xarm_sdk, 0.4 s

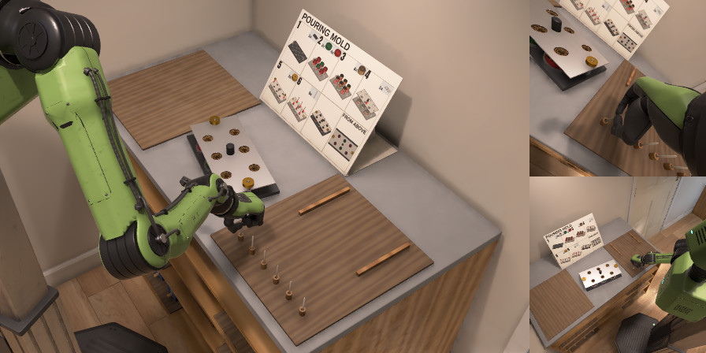R 298 -368 58, 0 0 -100, 91 -42 0, 0, tips 17 37 106, 19 52 108, 7 44 71, -10 41 63. Base. Camera -515 -819 1120, 65 32 -69, 45 -89 1
arm.set_servo_cartesian([297.9, -368.2, 58.1, 179.9, 0.0, 64.9])
arm.set_gripper_position(0)
arm.move_thumb(17.2, 36.5, 106.3)
arm.move_index(19.1, 51.9, 107.6)
arm.move_middle(6.8, 43.5, 70.7)
arm.move_ring(-9.9, 40.7, 62.7)
base.move(0.0, 0.0, 0.0)

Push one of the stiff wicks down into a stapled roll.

arm.set_servo_cartesian([301.4, -366.6, 109.1, 180.0, 0.0, 59.6])
arm.move_thumb(17.3, 38.6, 105.5)
arm.move_index(19.2, 50.3, 106.8)
arm.move_middle(6.7, 43.4, 71.0)
arm.move_ring(-10.0, 40.7, 63.3)
base.move(-0.1, 0.0, 0.0)
